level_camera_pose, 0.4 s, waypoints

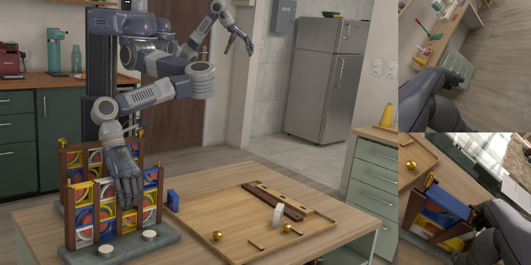R -155 478 965, -2 100 7, 63 6 -77, 44, tips 15 18 124, 21 76 126, 4 76 125, -13 85 122, -27 92 108. L 200 160 1934, 0 100 0, -100 0 9, 96, tips 15 12 123, 21 -106 124, 4 -106 125, -13 -107 122, -28 -104 102. Base. Camera 604, 2 28 96, 100 -7 0
R461620491498600507563506423044t500500500i500500500m500500500r500500500l500500500 L550540733500600500400500509096t500500500i500500500m500500500r500500500l500500500 B500500500

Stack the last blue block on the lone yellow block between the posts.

R461614491t500500501r500493500l500491501
